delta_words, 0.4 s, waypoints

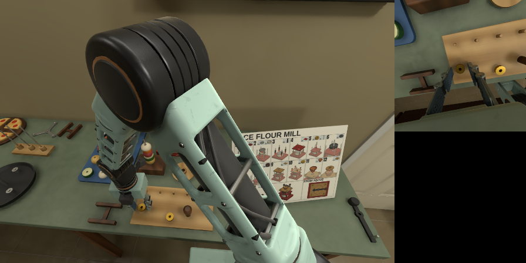R -209 667 263, 0 100 -1, 100 0 0, 45. Base. Head 4 46. Camera 706, 0 72 69, 100 0 0

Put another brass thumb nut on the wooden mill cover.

R down 6 tipaway 0 B500499500 E499500
